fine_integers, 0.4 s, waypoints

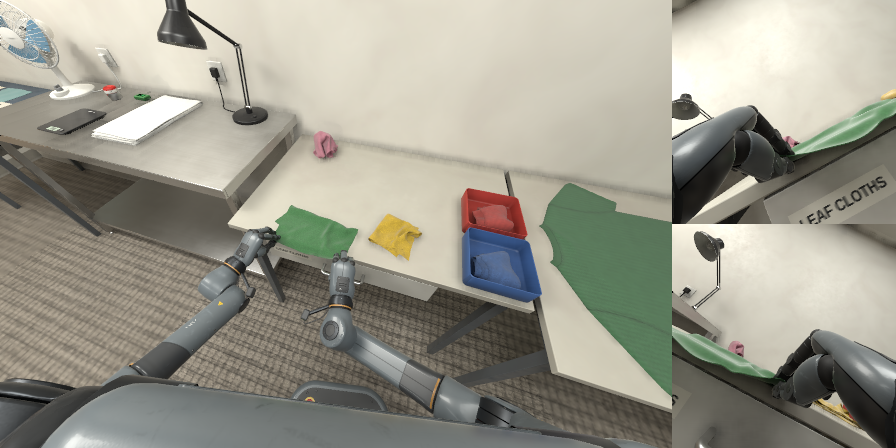R 497 38 813, 85 6 -52, 52 -10 85, 0, tips 16 36 125, 24 51 125, 6 50 125, -14 43 56. L 552 256 811, 73 -41 -55, -54 14 -83, 0, tips 15 -38 124, 24 -51 125, 6 -50 125, -13 -40 61. Base. Head 6 50. Camera 126 8 1422, 64 7 -77, 10 -99 0
49750,3829,81303,16765,15747,10122,0,1650,3558,12470,2379,5072,12494,560,4968,12538,-1354,4256,5600,55206,25592,81119,-13874,20153,-11798,0,1514,-3752,12434,2381,-5103,12510,560,-4998,12466,-1323,-4035,6130,0,0,0,1038,8742

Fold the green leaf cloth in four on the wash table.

50611,3438,84689,18028,16177,8989,0,1905,5851,11669,2292,3883,12048,560,3943,11973,-1326,4142,5694,55865,25619,84368,-14764,20827,-10877,0,1867,-6084,11557,2283,-3827,12015,560,-3982,11898,-1325,-4137,5733,0,0,-3,1041,8743
